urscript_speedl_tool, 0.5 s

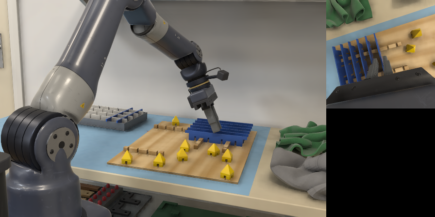R 162 315 1094, 40 91 -14, -32 0 -95, 16. Base. Camera 1171, 0 23 97, 100 -2 0

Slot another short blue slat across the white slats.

speedl(in_tool([-0.019, 0.002, 0.038, 0.00, 0.00, 0.00]), a=5)
rq_move(218)
set_base([0.000, 0.000, 0.000])
